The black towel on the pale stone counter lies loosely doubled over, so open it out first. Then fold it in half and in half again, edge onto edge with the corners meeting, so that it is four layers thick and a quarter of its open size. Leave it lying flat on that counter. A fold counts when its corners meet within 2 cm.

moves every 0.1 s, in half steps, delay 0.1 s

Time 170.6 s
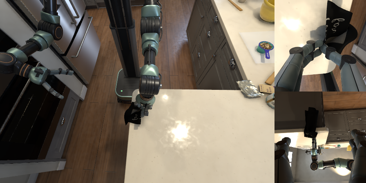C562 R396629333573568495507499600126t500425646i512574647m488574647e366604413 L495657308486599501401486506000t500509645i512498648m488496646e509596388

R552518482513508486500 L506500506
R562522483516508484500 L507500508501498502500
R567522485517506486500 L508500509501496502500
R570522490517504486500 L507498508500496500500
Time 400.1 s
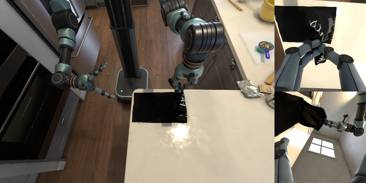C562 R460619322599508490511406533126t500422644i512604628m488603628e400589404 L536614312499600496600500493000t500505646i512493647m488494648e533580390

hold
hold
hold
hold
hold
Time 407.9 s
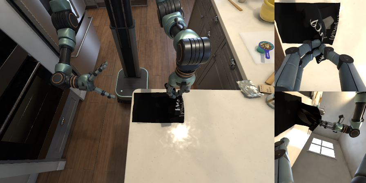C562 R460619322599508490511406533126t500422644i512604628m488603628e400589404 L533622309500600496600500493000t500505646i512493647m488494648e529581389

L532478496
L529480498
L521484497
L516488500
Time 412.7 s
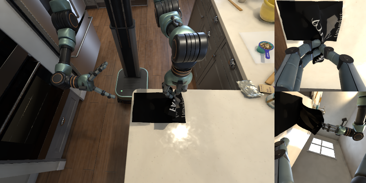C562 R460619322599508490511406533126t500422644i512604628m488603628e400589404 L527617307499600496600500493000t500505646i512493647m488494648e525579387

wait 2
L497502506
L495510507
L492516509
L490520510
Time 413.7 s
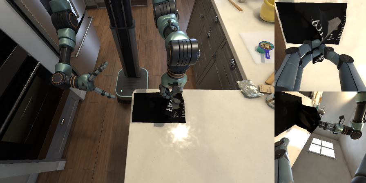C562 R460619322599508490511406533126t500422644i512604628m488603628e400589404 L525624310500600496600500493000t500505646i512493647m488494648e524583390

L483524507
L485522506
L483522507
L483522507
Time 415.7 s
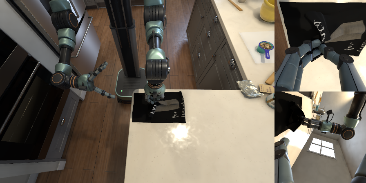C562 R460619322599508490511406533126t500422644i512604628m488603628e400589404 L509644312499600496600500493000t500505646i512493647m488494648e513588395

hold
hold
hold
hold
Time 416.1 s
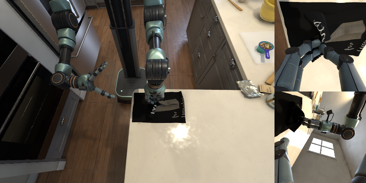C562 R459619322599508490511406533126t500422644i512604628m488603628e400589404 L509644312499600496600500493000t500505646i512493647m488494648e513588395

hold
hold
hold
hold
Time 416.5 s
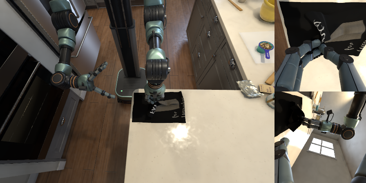C562 R460619322599508490511406533126t500422644i512604628m488603628e400589404 L509644312499600496600500493000t500505646i512493647m488494648e513588395

hold
hold
hold
hold
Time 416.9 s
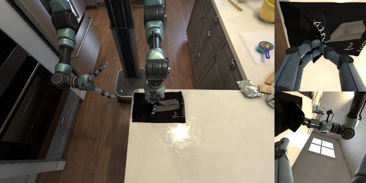C562 R459619322599508490511406533126t500422644i512604628m488603628e400589404 L509644312499600496600500493000t500505646i512493647m488494648e513588395

hold
hold
hold
hold
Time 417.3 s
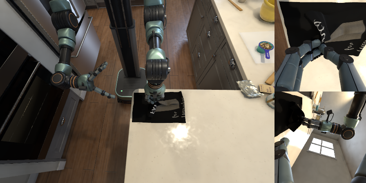C562 R459619322599508490511406533126t500422644i512604628m488603628e400589404 L509644312499600496600500493000t500505646i512493647m488494648e513588395

hold
hold
hold
hold
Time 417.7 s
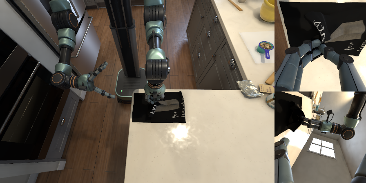C562 R459619322599508490511406533126t500422644i512604628m488603628e400589404 L509644312499600496600500493000t500505646i512493647m488494648e513588395

hold
hold
hold
L498498504499500503500
L497498502501500506500
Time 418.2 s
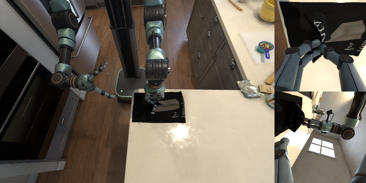C562 R459619322599508490511406533126t500422644i512604628m488603628e400589404 L509644312499600496600500493000t500505646i512493647m488494648e513588395

L497500502500500509500
L495500503500500512500
L491500505501500513500
L490500503502500515500
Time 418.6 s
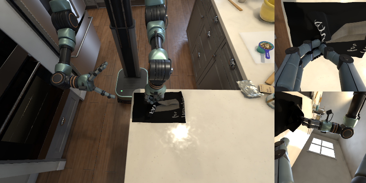C562 R459619322599508490511406533126t500422644i512604628m488603628e400589404 L508644312493600497600507493000t500505646i512493647m488494648e515588394

L490500503500500516500
L490502503500500516500
L489504504500500516500
L488504502500500516500
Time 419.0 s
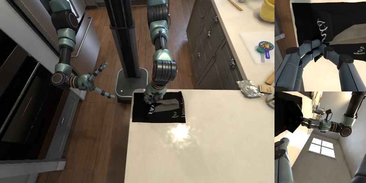C562 R460619322599508490511406533126t500422644i512604628m488603628e400589404 L506645313481598497598518493000t500505646i512493647m488494648e517588394

L490504503502500515500
L490504503502500515500
L486510503500500516500
L484516504500500516500
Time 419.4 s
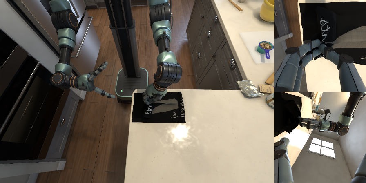C562 R460619322599508490511406533126t500422644i512604628m488603628e400589404 L503646313470595498595530493000t500505646i512493647m488494648e520587394

L485518506502500515500
L485518506501500513500
L489516504499500510500
L493512504500500507500
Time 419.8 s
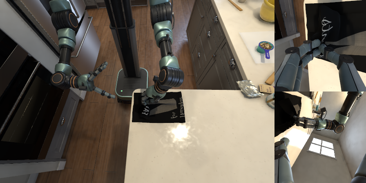C562 R460619322599508490511406533126t500422644i512604628m488603628e400589404 L500650313459591499591541494000t500505646i512493647m488494648e521586393

L496506505500500504500
hold
hold
L499496503
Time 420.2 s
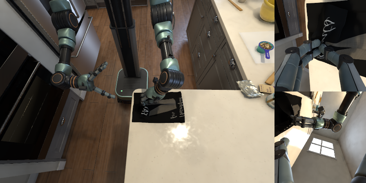C562 R460619322599508490511406533126t500422644i512604628m488603628e400589404 L499652314456590499590544494000t500505646i512493647m488494648e521586393

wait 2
L498502504501500497500
L495506503499500494500
L492508502499500489500
L493510504499500487500
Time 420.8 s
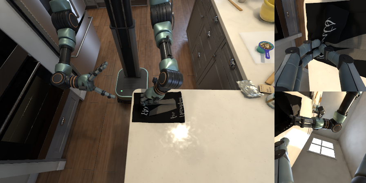C562 R460619322599508490511406533126t500422644i512604628m488603628e400589404 L498653313458591499591542494000t500505646i512493647m488494648e520586393

L491512505499500487500
L493514504498500485500
L495512503499500482500
L496508505500500484500
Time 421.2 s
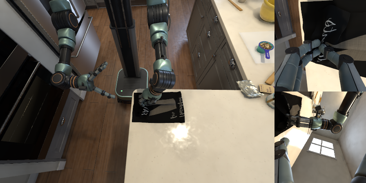C562 R459619322599508490511406533126t500422644i512604628m488603628e400589404 L497657314468595498594532493000t500505646i512493647m488494648e516587393

L496508505498500485500
L495508503498500485500
L495506503500500484500
L495504503499500482500
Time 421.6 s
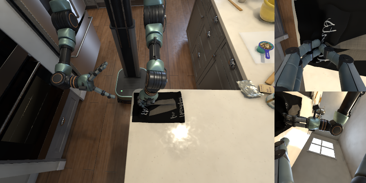C562 R460619322599508490511406533126t500422644i512604628m488603628e400589404 L497659314479598498598521493000t500505646i512493647m488494648e512587394

L498504504497500483500
L498504504498500485500
L497502502499500487500
L498500501499500487500
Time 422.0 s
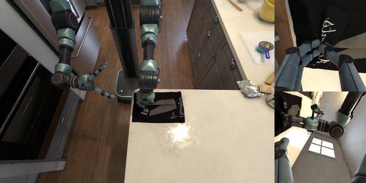C562 R459619322599508490511406533126t500422644i512604628m488603628e400589404 L496661314491600497599508493000t500505646i512493647m488494648e508588394

L498500504499500489500
L498500504498500492500
L499500503500500496500
hold
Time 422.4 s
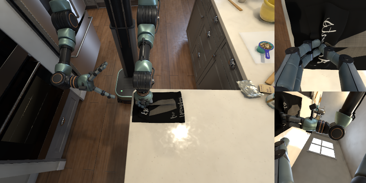C562 R459619322599508490511406533126t500422644i512604628m488603628e400589404 L496662314499600496600500493000t500505646i512493647m488494648e505587394

hold
hold
L495500503t500489494i500508496m500510495
L489504504t500503498i500496499m500497498
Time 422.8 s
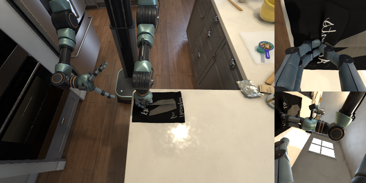C562 R459619322599508490511406533126t500422644i512604628m488603628e400589404 L496662314500600496600500493000t500505646i512493647m488494648e504587394

L486504503t500518499i500484500m500483499
L486502503t500523500i500480500m500478499
L490500503t500522501i500482501
L494498501t500511500i500490500m500489500
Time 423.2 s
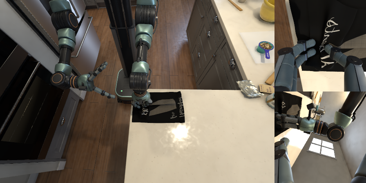C562 R459619322599508490511406533126t500422644i512604628m488603628e400589404 L493663314500600496600500493026t500522645i512478646m488479646e503586394

L497496502
L499494503i500499500
L500490504
L499486503
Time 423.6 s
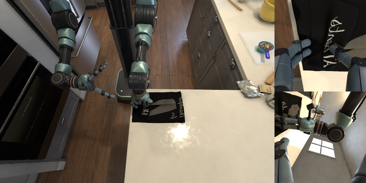C562 R459619322599508490511406533126t500422644i512604628m488603628e400589404 L492663314500600496600500493040t500529645i512472646m488472646e502586393

L499482503
L502478503
L505472504
L506466503
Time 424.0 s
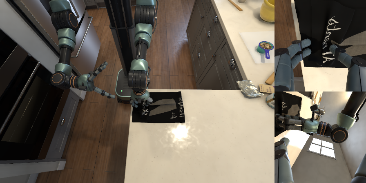C562 R459619322599508490511406533126t500422644i512604628m488603628e400589404 L492659314500600496600500493040t500529645i512472647m488472646e502587394

L508464502
L511464503
L510472501
L507478500
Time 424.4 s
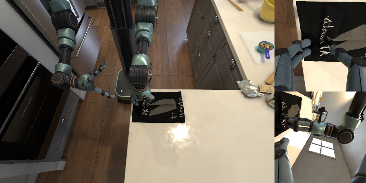C562 R459619322599508490511406533126t500422644i512604628m488603628e400589404 L494652314500600496600500493040t500529645i512472647m488472646e503588396

L504488502
hold
L499498503
hold
L501498502t500505500i500495500m500495500
L504500500t500510500i500490500m500489500
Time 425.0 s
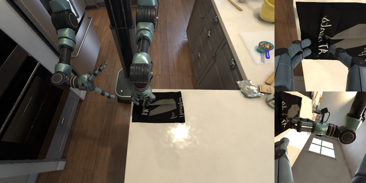C562 R459619322599508490511406533126t500422644i512604628m488603628e400589404 L495650314500600496600500493040t500529645i512472647m488472646e504588396

L509504495t500510500i500490500
L512508493
L515514494500498500500
L515518494
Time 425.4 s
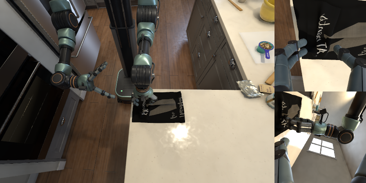C562 R459619322599508490511406533126t500422644i512604628m488603628e400589404 L497651312500600496600500493059t500539645i512463647m488462646e505587394

L513518495499500503500
L508518498
L503518501
L501518502
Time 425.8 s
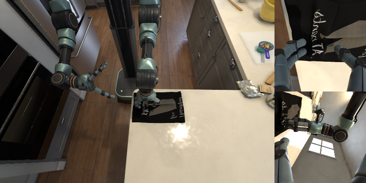C562 R459619322599508490511406533126t500422644i512604628m488603628e400589404 L499656311499600496600501493061t500540645i512462647m488462646e507585392

L501518502
L501516502
L499512503
hold
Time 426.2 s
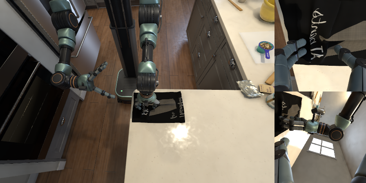C562 R459619322599508490511406533126t500422644i512604628m488603628e400589404 L500660311499600496600501493061t500540645i512462647m488462646e507584390

hold
hold
L500498504
L499502503
L501504502
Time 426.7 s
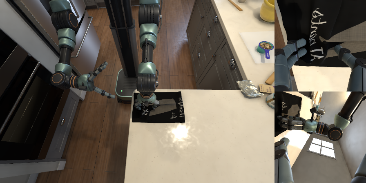C562 R459619322599508490511406533126t500422644i512604628m488603628e400589404 L500661311499600496600501493061t500540645i512462647m488462646e507584390

L501502502
L499504503
L499504503
L499504503
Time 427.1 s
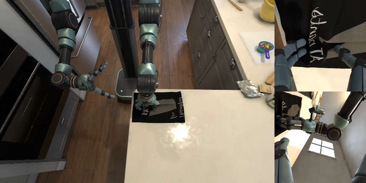C562 R459619322599508490511406533126t500422644i512604628m488603628e400589404 L500663310499600496600501493061t500540645i512462647m488462646e507583390

L499502503
L499502503
L500504504
L500506504
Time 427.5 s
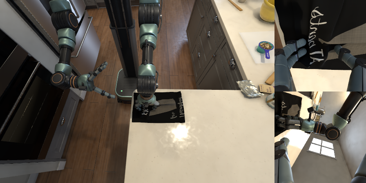C562 R459619322599508490511406533126t500422644i512604628m488603628e400589404 L500664310499600496600501493061t500540645i512462646m488462646e507583389

L499498503
L500496504
hold
hold
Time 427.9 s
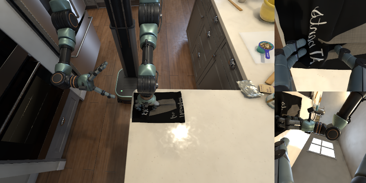C562 R459619323599508490511406533126t500422644i512604628m488603628e400589404 L500664310499600496600501493061t500540645i512462646m488462646e507583389

hold
hold
hold
L501500502
